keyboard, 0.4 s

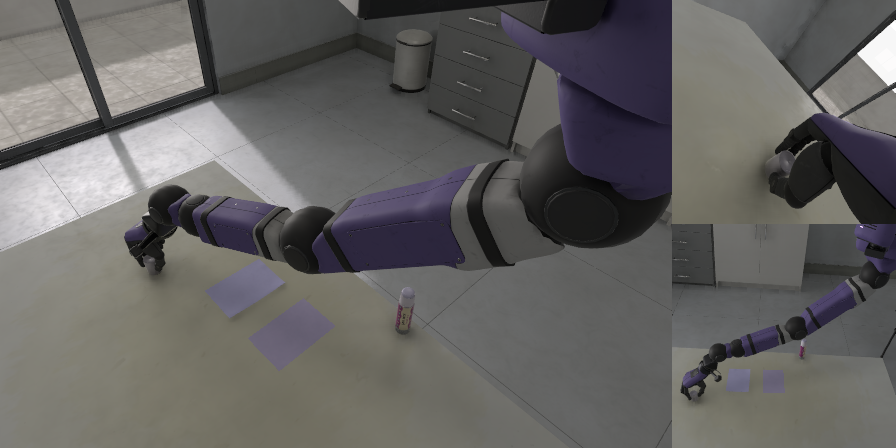R -407 743 694, 1 100 0, -86 1 51, 24, tips 15 28 121, 24 66 123, 6 68 122, -8 30 75, -17 31 67. Base. Camera 771, 0 67 74, 100 0 0

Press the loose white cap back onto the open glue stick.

> r36 x15 thumb -1 -6 3 index 0 0 1 ring 0 -2 -6 little 1 -1 -6
